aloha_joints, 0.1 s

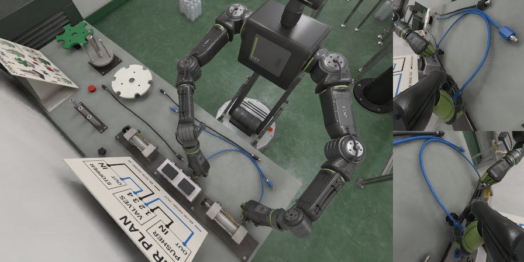R joints 81 3 -77 50 84 -57 -61, 644 60 34, 44 -10 -89, -6 99 -14, 3, tips 19 33 107, 18 58 108, 6 46 63, -10 44 56, -22 42 51. L joints 82 43 -78 48 114 -71 -107, 642 336 34, 44 8 -89, 10 98 14, 3, tips 18 -34 106, 18 -58 108, 6 -45 62, -10 -43 56, -22 -42 51. Torso joints 329. Base. Camera 750 200 885, -28 -28 -92, -66 75 -3
[1.423, 0.751, -1.370, 0.839, 1.984, -1.232, -1.875, 0.03, 0.018, -0.034, 0.106, 0.018, -0.058, 0.108, 0.006, -0.045, 0.062, -0.010, -0.043, 0.056, -0.022, -0.042, 0.051, 1.407, 0.056, -1.344, 0.869, 1.474, -0.994, -1.065, 0.04, 0.019, 0.033, 0.107, 0.018, 0.058, 0.108, 0.006, 0.046, 0.063, -0.010, 0.044, 0.056, -0.022, 0.042, 0.051, 0.329, 0.000, 0.000, 0.000]

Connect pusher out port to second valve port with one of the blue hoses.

[1.426, 0.730, -1.366, 0.797, 1.986, -1.247, -1.897, 0.00, 0.018, -0.042, 0.101, 0.020, -0.048, 0.102, 0.006, -0.046, 0.062, -0.010, -0.043, 0.055, -0.022, -0.042, 0.051, 1.410, 0.039, -1.337, 0.831, 1.483, -1.000, -1.097, 0.00, 0.020, 0.045, 0.101, 0.020, 0.048, 0.103, 0.006, 0.046, 0.063, -0.010, 0.044, 0.056, -0.021, 0.042, 0.051, 0.329, 0.000, 0.000, 0.000]
